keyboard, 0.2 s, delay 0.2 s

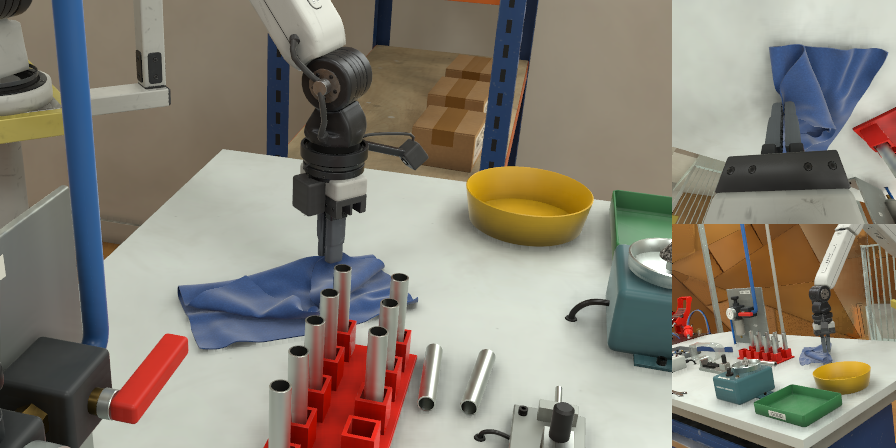R 12 440 854, 0 100 0, 57 0 -82, 3. Camera 1374, 2 43 90, 100 -4 0

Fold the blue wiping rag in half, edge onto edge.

> a1 f1 w1 e1 z2
